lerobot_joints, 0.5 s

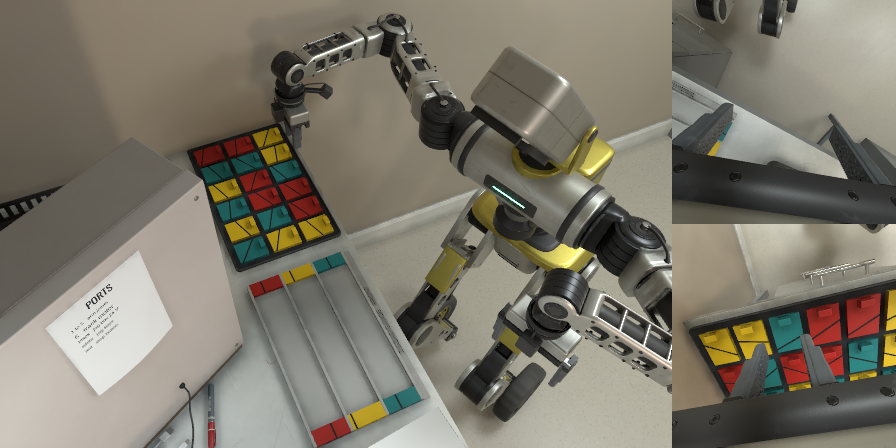R joints 86 120 -79 114 95 -95 14, 202 -536 119, 0 0 -100, 33 94 0, 38. L joints 102 60 -76 130 -69 104 -106, 309 209 197, 0 0 -100, 0 100 0, 110. Torso joints 293. Base. Camera 872 309 1176, -42 -44 -80, -72 69 1
{"right_j1.pos": 85.6, "right_j2.pos": 119.9, "right_j3.pos": -79.4, "right_j4.pos": 114.3, "right_j5.pos": 94.7, "right_j6.pos": -95.4, "right_j7.pos": 14.3, "right_grip.pos": 34, "left_j1.pos": 102.2, "left_j2.pos": 59.6, "left_j3.pos": -76.0, "left_j4.pos": 129.7, "left_j5.pos": -69.1, "left_j6.pos": 104.4, "left_j7.pos": -106.5, "left_grip.pos": 100, "t1.pos": 292.7, "forward.pos": 0.0, "left.pos": 0.0, "turn_left.pos": 0.0}

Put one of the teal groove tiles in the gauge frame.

{"right_j1.pos": 83.8, "right_j2.pos": 120.4, "right_j3.pos": -87.5, "right_j4.pos": 114.5, "right_j5.pos": 91.9, "right_j6.pos": -86.0, "right_j7.pos": 13.7, "right_grip.pos": 34, "left_j1.pos": 102.2, "left_j2.pos": 59.6, "left_j3.pos": -76.0, "left_j4.pos": 129.7, "left_j5.pos": -69.1, "left_j6.pos": 104.4, "left_j7.pos": -106.5, "left_grip.pos": 100, "t1.pos": 292.7, "forward.pos": 0.0, "left.pos": 0.0, "turn_left.pos": 0.0}
